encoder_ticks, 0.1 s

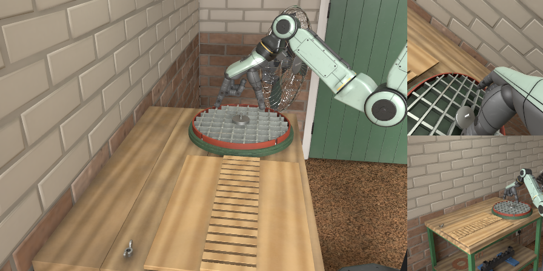R joints 44 10 115 15 -92 -21, 494 -306 94, 0 0 -100, 95 -31 0, 82, tips 20 -13 147, 20 126 148, 8 52 93, -13 48 80. Torso joints 696. Base. Camera 776 733 514, -14 -88 -44, -99 16 -1
2553,2163,3361,2222,1006,1807,82,20,-13,147,20,126,148,8,52,93,-13,48,80,696,0,0,2048

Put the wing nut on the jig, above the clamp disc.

2547,2163,3361,2219,1008,1812,81,20,-12,147,20,124,148,8,53,90,-13,48,80,696,0,0,2048
